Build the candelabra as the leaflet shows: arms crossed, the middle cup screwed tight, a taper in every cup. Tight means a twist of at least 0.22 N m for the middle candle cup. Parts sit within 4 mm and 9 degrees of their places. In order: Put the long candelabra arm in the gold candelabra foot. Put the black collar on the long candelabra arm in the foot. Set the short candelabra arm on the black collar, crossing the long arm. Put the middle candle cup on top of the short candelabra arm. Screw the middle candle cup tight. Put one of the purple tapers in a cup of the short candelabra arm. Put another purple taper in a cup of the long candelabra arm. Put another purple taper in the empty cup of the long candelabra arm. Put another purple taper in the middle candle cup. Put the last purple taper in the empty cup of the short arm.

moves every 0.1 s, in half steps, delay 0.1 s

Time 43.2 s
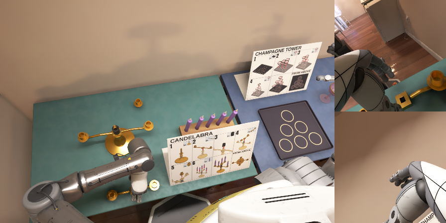C563 R646643373414511549544470585104t509490633i525612635m507613635r489613631e666720284 L477761284483598496477500597056t513485634i526413635m507413635r489456571e417689262

L498546498
L496544497500500500500
L496540499
L496540497t500497500i500502500m500502500
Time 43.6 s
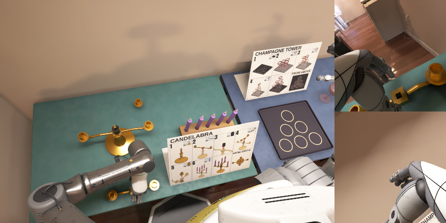C563 R646643373414512549544470585104t509490633i525612635m507613635r489613631e666720284 L477771284483598496477500597056t513485634i526413635m507413635r489456571e420694262

L499536496t501494500i500505500m500505500
L499530496t502491500i500509500m500508500
L498518498t502489500i500510500m500510500
Lt502489500i500511500m500511500
